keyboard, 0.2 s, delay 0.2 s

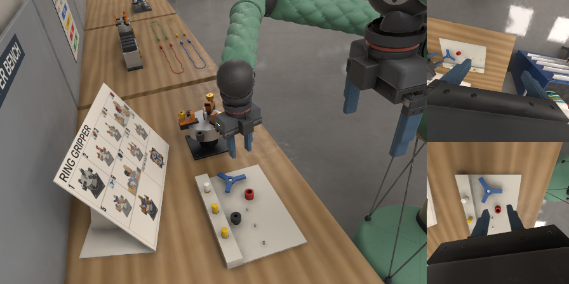R 16 549 676, 0 100 1, 87 0 50, 38. L 216 311 418, 0 100 0, 24 0 -97, 110. Camera 686, -6 61 79, 99 10 0

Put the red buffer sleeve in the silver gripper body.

R> d3 f21 s13
